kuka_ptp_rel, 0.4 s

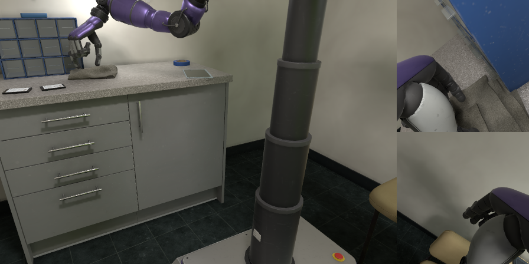R joints 69 5 -66 109 34 -114 77, 660 78 1328, 0 0 -100, 100 0 0, 168, tips 26 -18 216, 37 182 218, 7 183 219, -22 184 213, -49 181 180. L joints -13 29 130 76 -34 -86 51, -481 1013 983, 5 0 -100, 100 0 5, 46, tips 26 -32 217, 26 -132 220, 11 -76 130, -18 -70 116, -37 -68 104. Torso joints 759. Camera -663 -636 1231, 43 82 -39, 89 -46 0

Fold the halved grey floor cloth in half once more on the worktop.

L: PTP_REL {A1 0.21, A2 -0.38, A3 0.37, A4 -1.84, A5 0.19, A6 1.83, A7 1.38}
L: GRIP(45.1)
